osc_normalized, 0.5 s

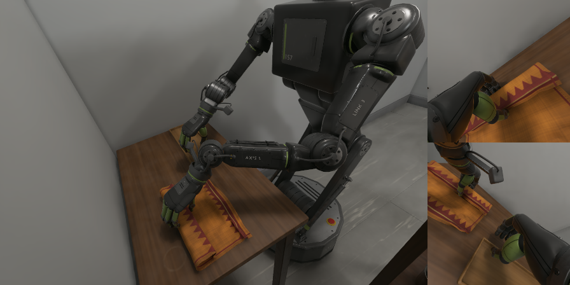R 502 -81 86, 14 1 -99, 99 10 14, 28, tips 15 25 124, 21 68 125, 4 68 125, -13 69 121, -27 71 109. L 646 109 32, 14 1 -99, -99 -5 -14, 44, tips 16 -14 125, 21 -74 125, 4 -74 126, -13 -73 121, -27 -70 109. Base. Camera 652 504 549, -29 -75 -60, -88 45 -14

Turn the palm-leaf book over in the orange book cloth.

[0.000, 0.000, 0.000, 0.000, 0.000, 0.000, 0.42, 0.000, 0.000, 0.000, 0.000, 0.000, 0.000, 0.000, 0.000, 0.000, 0.000, 0.000, 0.000, 0.000, 0.000, 0.000, -0.053, -0.012, 0.030, 0.032, -0.440, 0.000, 0.38, 0.000, 0.000, 0.000, 0.000, 0.000, 0.000, 0.000, 0.000, 0.000, 0.006, -0.007, 0.003, 0.000, 0.008, 0.000, 0.000, 0.000, 0.000]
